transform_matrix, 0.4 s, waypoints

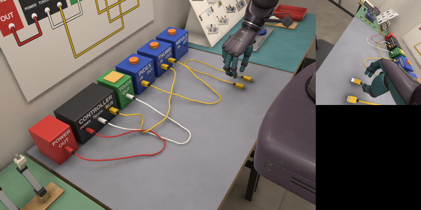R 396 -283 864, 0 -1 -100, 21 98 -1, 26, tips 15 27 124, 24 67 126, 7 67 125, -10 40 66, -21 39 60. Base. Camera 43 451 1394, 55 -54 -64, -75 -66 -8
matrix: -0.978 0.209 -0.002 0.396 0.209 0.978 -0.010 -0.283 0.000 -0.010 -1.000 0.864; gripper: 0.026; thumb: 0.015 0.027 0.124; index: 0.024 0.067 0.126; middle: 0.007 0.067 0.125; ring: -0.010 0.040 0.066; little: -0.021 0.039 0.060
base: 0.000 0.000 0.000

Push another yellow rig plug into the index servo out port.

matrix: -0.989 0.146 -0.027 0.393 0.146 0.989 0.001 -0.283 0.027 -0.003 -1.000 0.852; gripper: 0.025; thumb: 0.015 0.027 0.125; index: 0.024 0.068 0.126; ring: -0.010 0.040 0.065
